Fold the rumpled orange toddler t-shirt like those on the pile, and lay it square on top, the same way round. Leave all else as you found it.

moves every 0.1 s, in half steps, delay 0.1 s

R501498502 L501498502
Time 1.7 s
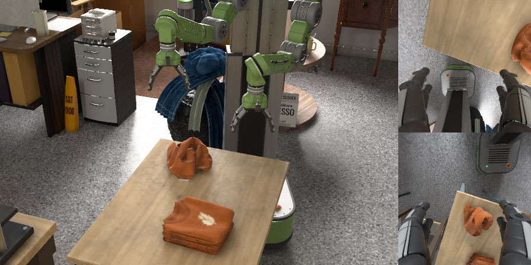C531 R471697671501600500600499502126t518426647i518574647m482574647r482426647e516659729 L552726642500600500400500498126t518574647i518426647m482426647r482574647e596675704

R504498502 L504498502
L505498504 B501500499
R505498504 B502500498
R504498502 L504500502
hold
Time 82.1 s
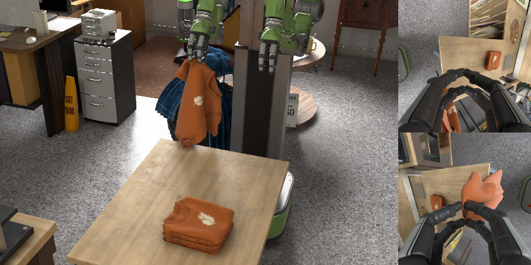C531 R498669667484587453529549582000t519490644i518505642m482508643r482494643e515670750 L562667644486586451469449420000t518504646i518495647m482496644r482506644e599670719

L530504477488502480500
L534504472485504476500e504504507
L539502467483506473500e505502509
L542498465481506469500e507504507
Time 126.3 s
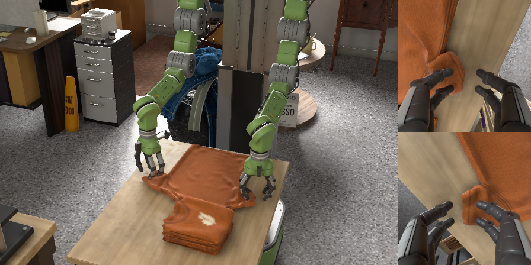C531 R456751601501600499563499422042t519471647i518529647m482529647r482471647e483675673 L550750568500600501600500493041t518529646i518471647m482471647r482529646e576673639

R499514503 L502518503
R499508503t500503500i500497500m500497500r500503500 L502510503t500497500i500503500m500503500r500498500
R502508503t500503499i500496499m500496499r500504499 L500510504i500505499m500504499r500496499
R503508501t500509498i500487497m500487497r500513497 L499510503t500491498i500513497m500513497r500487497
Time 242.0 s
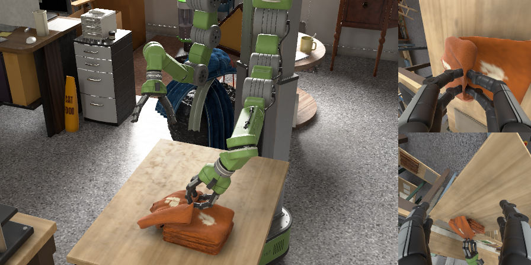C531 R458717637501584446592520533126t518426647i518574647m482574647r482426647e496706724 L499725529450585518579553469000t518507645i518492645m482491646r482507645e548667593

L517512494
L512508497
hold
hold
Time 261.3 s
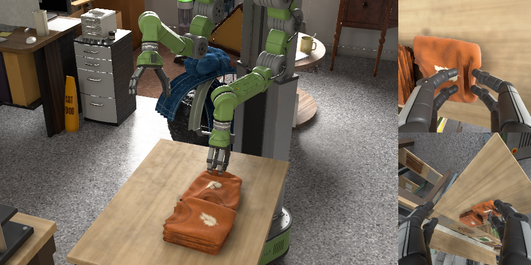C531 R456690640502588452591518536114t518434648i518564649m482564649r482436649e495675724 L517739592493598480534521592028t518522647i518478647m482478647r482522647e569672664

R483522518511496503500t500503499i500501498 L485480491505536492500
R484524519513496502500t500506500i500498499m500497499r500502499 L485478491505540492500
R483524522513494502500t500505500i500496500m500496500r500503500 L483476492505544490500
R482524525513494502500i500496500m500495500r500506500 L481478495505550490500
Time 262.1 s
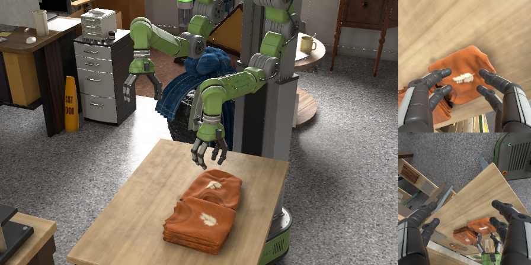C531 R448701649503595468588513546101t518441647i518558647m482557647r482441647e492674722 L509729588496599490584509554050t518533647i518468647m482468647r482533647e560670654

R480524521515494502500t500508500m500495500r500509500 L469482503505578492500
R480524521514494501500t500506500i500493500m500493500r500506500 L470482504503580493500
R479524520513494502500t500505500m500495500r500504500 L468482505503582493500
R479524520514494503500t500505500i500493500m500495500r500506500 L466486506503584493500
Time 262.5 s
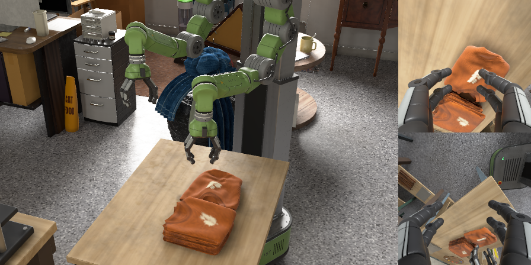C531 R443706653503598479586508551084t518452647i518552647m482551647r482450647e490672720 L503725588498600494600502502050t518533647i518468647m482468647r482533647e556670649

R481524519514496503500t500505500m500495500r500504500 L467488508502584496500
R483522518513496502500t500506500i500493500m500495500r500506500 L470490512502582496500
R484520517511496503500t500505500m500495500 L472490512502578496500
R485518518511496503500i500495500m500495500r500507500 L472490515502574496500e479504489
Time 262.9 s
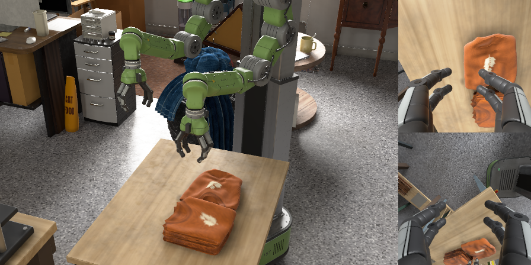C531 R439712657502599488583504555070t518459647i518545647m482545647r482454647e488672719 L496723589499600497583499444050t518533647i518468647m482468647r482533647e551669645

R487516517510496501500t500504500i500495500m500495500r500505500e495500496 L474490516502572499500e482508490
R489512516508496502500t500504500i500495500m500495500r500505500e495494496 L475490517502570499500
R491512512508496502500i500495500m500495500r500505500e496494498 L475490517502564499500
R492512510508498502500t500503500i500495500m500495500r500505500e495496496 L476492519502558499500
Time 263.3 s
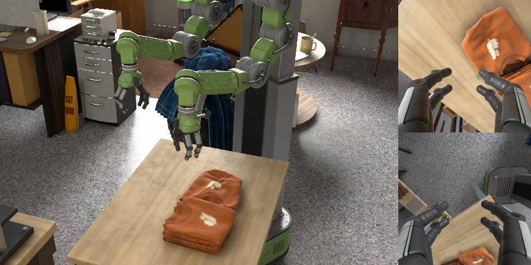C531 R436715660502600495582501558059t518464647i518539647m482539647r482461647e487671718 L490721592500600498543499410050t518533647i518468647m482468647r482533647e548670644

R494510509505498501500t500504499i500496499m500496499r500504499e494502494 L481496519502554499500e491500496
R496506505503498501500t500509498i500489498m500489498r500511498e496500498 L481496519502550499500e489502497
R499504505t500501500i500498500m500498500r500502500e496500498 L483498518500544500500e492500498
R499500505503500501500t500498501i500501501 L486498516500538500500
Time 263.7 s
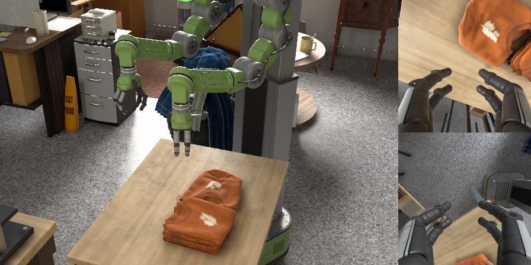C531 R434718662501600500581499559047t518469646i518532646m482533646r482468646e486671717 L485721596500600500504500400050t518533647i518468647m482468647r482533647e545670643

Rt500496501 L493498511500522500500
L498498504500508500500
hold
hold
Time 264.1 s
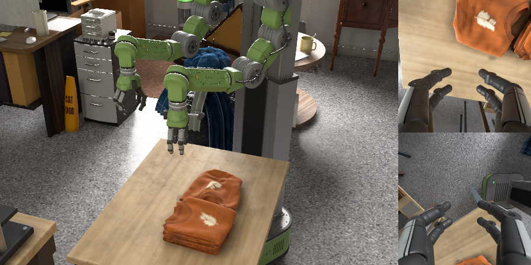C531 R434718662501600501581499559049t518467647i518533647m482533646r482467647e486671717 L483720598500600500486500401050t518533647i518468647m482468647r482533647e544670643

hold
hold
L503500501
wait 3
B500500503
B500501512
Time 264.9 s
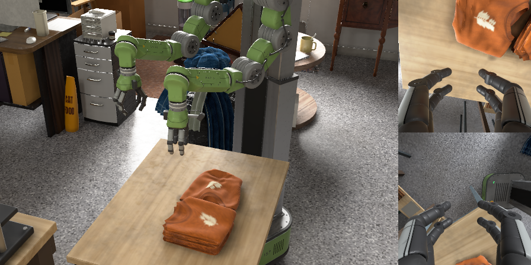C531 R434718662501600501581499559049t518467647i518533647m482533646r482467647e486671717 L483720598500600500486500401050t518533647i518468647m482468647r482533647e544670643

B500502526
B499503540
B499504552
B499506562
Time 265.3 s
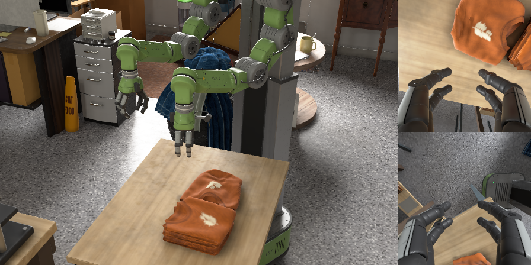C531 R437718654501600501576499564049t518467647i518533647m482533646r482467647e486671712 L491720593501600500493500400050t518533647i518468647m482468647r482533647e549670642

B499506570
B499506575
B499506577
R501500502 B499507577
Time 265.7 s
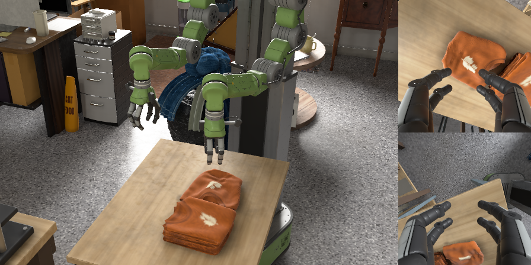C531 R453718631500600501562499578049t518467647i518533647m482533646r482467647e488671698 L517721582500600500512500401050t518533647i518468647m482468647r482533647e564670642

B498506574
B498505569
B499505560
B500504550
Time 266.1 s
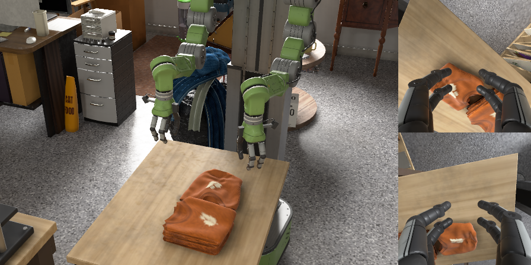C531 R474718611500600501544499590049t518467647i518533647m482533646r482467647e494671683 L547721576500600500533500406050t518533647i518468647m482468647r482533647e580670645

B500503537
B499502524
hold
R498498504
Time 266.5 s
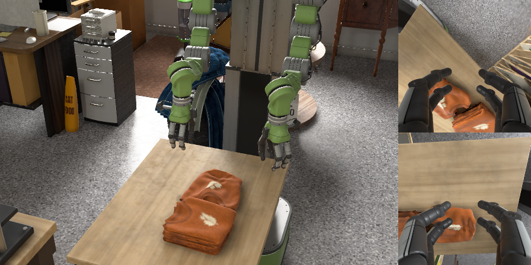C531 R487718601500600501533499594049t518467647i518533647m482533646r482467647e499671676 L564721575500600500544500410050t518533647i518468647m482468647r482533647e588670648

hold
hold
hold
hold
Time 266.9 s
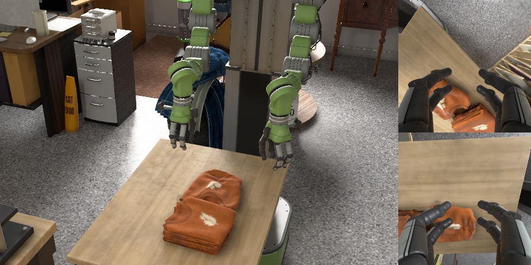C531 R487718602500600501533499594049t518467647i518533647m482533646r482467647e499671676 L564720576501600500544500410050t518533647i518468647m482468647r482533647e589670648

hold
R501500502 L501500502
R499508503e499510498 L499508503e499510498
R499524503e499526498 L499524503e499526498
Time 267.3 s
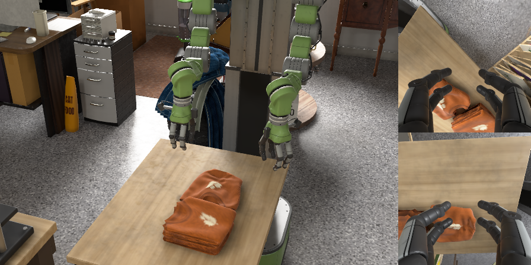C531 R487718601500600501533499594049t518467647i518533647m482533646r482467647e499671676 L564721576500600500544500410050t518533647i518468647m482468647r482533647e589670648

R499540503e499540498 L501540502e499540498
R501550502e500546500 L501550502e499546498
R501552502e500548500 L501552502e500548500
R501546502e499548498 L499546503e499546498
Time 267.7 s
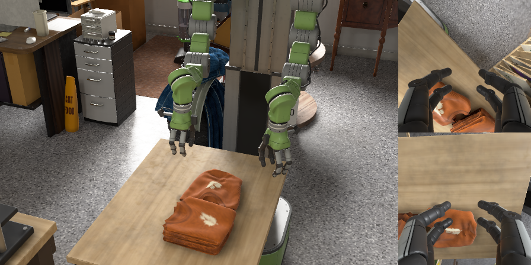C531 R486726601500600501533499594049t518467647i518533647m482533646r482467647e499678676 L564728576501600500544500410050t518533647i518468647m482468647r482533647e589677648

R501534502e500542496 L499534503e499542498
R501516502e500524496 L499516503e498526497
hold
hold
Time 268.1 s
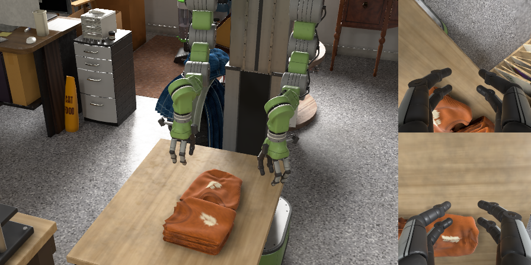C531 R487734601500600501533499594049t518467647i518533647m482533646r482467647e499686676 L564736576500600500544500410050t518533647i518468647m482468647r482533647e589686648

L501500502
hold
Ri500499500m500499500 Lt500499500
R499502494 L493500497500506500500
R500502484t500502500i500498500r500502500 L483500492500512500500t500498500i500501500m500502500r500498500
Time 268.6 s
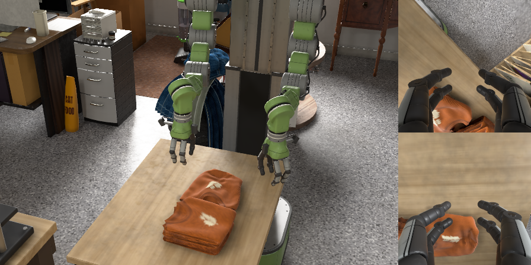C531 R487734601500600501533499594049t518467647i518533647m482533646r482467647e499686676 L564736576500600500544500410049t518533647i518468647m482468647r482533647e589686648

R499504472t500503499i500496499m500496499r500505499 L472500482499520503500t500497499i500505499m500505499r500495499
R500508462499500498500t500501500i500499500m500499500r500501500 L463500474499526503500t500498500i500502500m500501500r500498500
R500508458t500502500i500497500m500498500r500503500 L456502470499530503500t500497499i500504499m500503499r500497499
R501508460t500507499i500491498m500492499r500509498 L456504470499530503500t500494499i500508498m500508499r500492498
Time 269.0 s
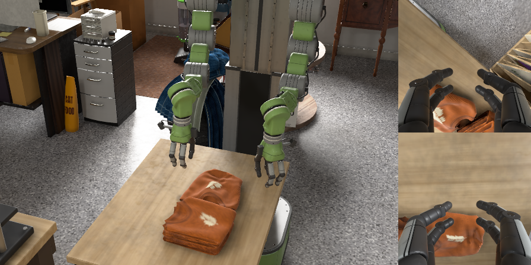C531 R487735596501600501533499594044t518469646i518530646m482530646r482470646e498685670 L558736572500600500532500405044t518531646i518471647m482470646r482529646e586685643

R502506461t500503500i500498500m500498500r500502500 L459504471499530503500t501500500i500501500m500500501r500499500
R502508461497500499500t500504499i500493499m500494499r500506499 L457504472499532503500t500496499i500506499m500505499r500494499
R501506460t500499501i500502501m500501501r500498501 L456504473499532503500t500500501i500498501m500499501r500501501
R498506459498500497500t500502500i500498500m500497500r500502500 L455504472499530503500t500498500i500503500m500504499r500498500
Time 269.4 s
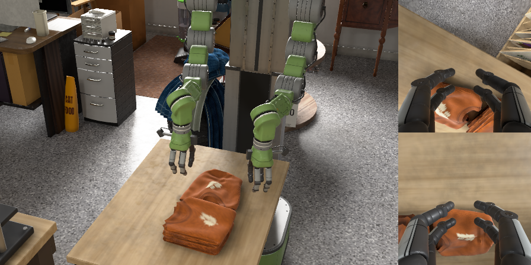C531 R487737587501600501533498594035t518474646i518525646m482526646r482475646e497683662 L549738565498600501510501400037t519527646i518475646m482474646r482526646e581683636

R500504458t500499501i500501501m500501501r500499501 L453504470498530504500t500501501i500499501m500500501r500501501
R500504458t500502500i500496500m500497500r500503500 L455504469497530502500t500498500i500503500m500503500r500497500
R502504457t500501500i500500501m500500501r500500501 L456504470498532504500t500492498i500511497m500510497r500489497
R502506457497500499500t500503499i500496499m500496499r500503499 L459504471499530503500t500497500i500501500m500501500r500499500
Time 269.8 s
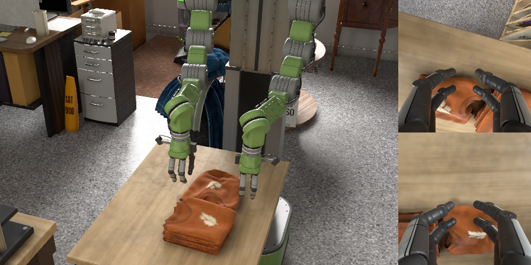C531 R487738577503600501533498594033t518474647i518524646m482525646r482476646e496679654 L539739558497600501487501401034t518526646i518476646m482476646r482524646e575680628

R502506466t500507498i500491497m500490497r500510497 L467504476499526503500t500498500i500503500m500503500r500497500
R502504476t500500501i500499500m500499500r500501500 L474502481498520501500t500502501i500495502m500496502r500504502
R500500488t500503499i500496499m500496499r500504499 L486500492498510501500r500503501
Rt500498501i500505502m500504502r500495502
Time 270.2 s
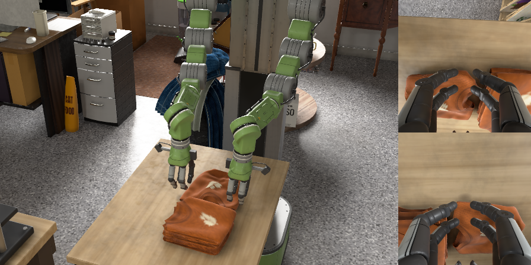C531 R487740570503600501533498594023t518479645i518518645m482519645r482481645e495675646 L532740553496600502470501405025t518522646i518480646m482480646r482520646e570675620

L502498503498500501500
Rm500504501
R501500502
R498516501i500501500 L502514499
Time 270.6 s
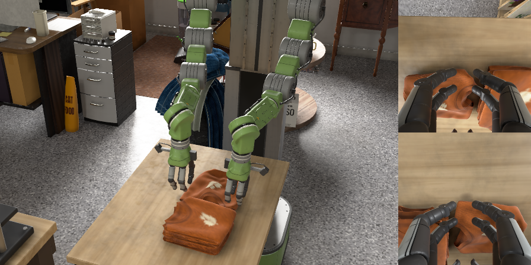C531 R487740569503600500533499594028t518478646i518522647m482522646r482478647e495675646 L531740552496600501467500406030t518523646i518477647m482477647r482523646e570675620

R495534499 L503532498
R493544500 L504542500
R495542499 L504542500
R498536501 L505536501
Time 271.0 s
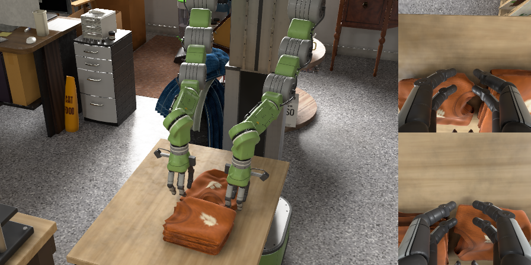C531 R486746568503600500533499594029t518477646i518523647m482523646r482477647e495675645 L532746552496600502467500405030t518523646i518477647m482477647r482523646e570675619

R498530501 L505528501
R499522503 L504520502
R498512501t500501500i500498500m500499500r500502500 L503512501t500499500i500502500m500502500r500499500
R499508503t500502500i500496499m500497500r500503499 L504508502t500498500i500504499m500503500r500497500
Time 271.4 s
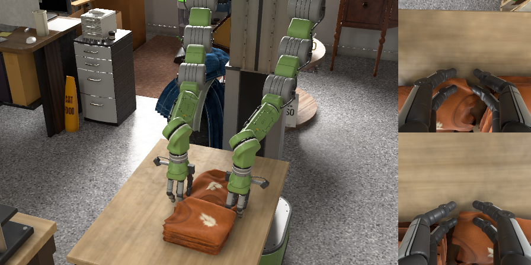C531 R486753568503600500533499594029t518477646i518523647m482523646r482477647e494675643 L532752551496600502467500405030t518523646i518477647m482478646r482523646e570675618

R499508505t500507498i500490497m500490498r500510497 L503508505t500493498i500511496m500510497r500490497
R500508507t500514495i500479492m500479493r500521492 L504508507t500486495i500521492m500521493r500479492
R501506506t500502500i500499501m500500501r500501501 L504506507t500481492i500526488m500527489r500473488
R503504505t500499502i500503503m500502503r500497503 L504504507t500482492i500524488m500526488r500475487
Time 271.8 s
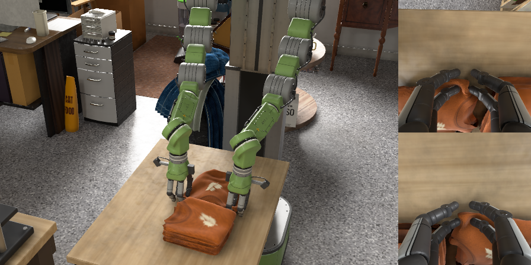C531 R486754569504600500533499594011t518485644i518512644m482514643r482487644e494675644 L533753552495600502467500406011t518515644i518488643m482487643r482513644e570676619

R504502507t500499501i500501501m500500501r500500501 Lt500488495i500516492r500478489
R503504510t500509497i500485494m500487496r500516494 L503500510t500509505i500488507m500491505r500509504
R503506512t500520491i500472485m500474487r500529484 L505500509t500505505i500491507m500490505
Rt500521489i500471482m500471483r500531481 L505502509t500503503i500493505
